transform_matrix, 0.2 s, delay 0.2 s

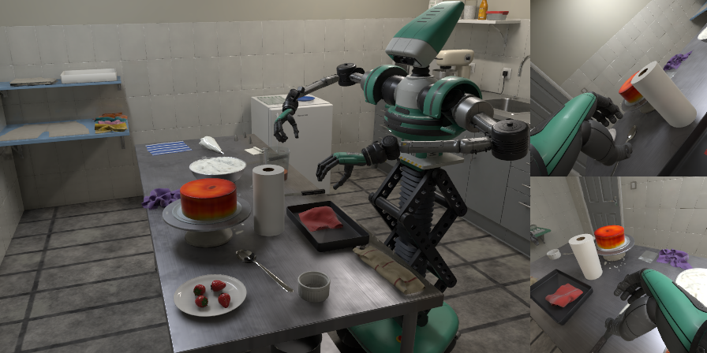R 425 -279 1086, -14 65 -74, 98 21 0, 40, tips 15 19 124, 21 75 125, 4 75 125, -12 74 122, -27 76 110. L 498 222 1068, 50 -13 -86, -78 37 -51, 44, tips 15 -17 124, 21 -76 125, 4 -76 126, -13 -77 122, -28 -79 109. Base. Camera 1148 1485 1594, -31 -89 -34, -94 33 -1
right matrix: -0.157 0.978 -0.137 0.425 0.727 0.209 0.654 -0.279 0.668 0.003 -0.744 1.086; gripper: 0.040; thumb: 0.015 0.019 0.124; index: 0.021 0.075 0.125; middle: 0.004 0.075 0.125; ring: -0.012 0.074 0.122; little: -0.027 0.076 0.110
left matrix: -0.382 -0.777 0.500 0.498 -0.921 0.367 -0.134 0.222 -0.080 -0.512 -0.856 1.068; gripper: 0.044; thumb: 0.015 -0.017 0.124; index: 0.021 -0.076 0.125; middle: 0.004 -0.076 0.126; ring: -0.013 -0.077 0.122; little: -0.028 -0.079 0.109
base: 0.000 0.000 0.000

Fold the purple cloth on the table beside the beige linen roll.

right matrix: -0.157 0.978 -0.137 0.425 0.727 0.209 0.654 -0.280 0.668 0.003 -0.744 1.086; thumb: 0.015 0.020 0.124; little: -0.027 0.077 0.110
left matrix: -0.101 -0.803 0.587 0.516 -0.994 0.111 -0.019 0.237 -0.050 -0.586 -0.809 1.086; middle: 0.004 -0.076 0.125
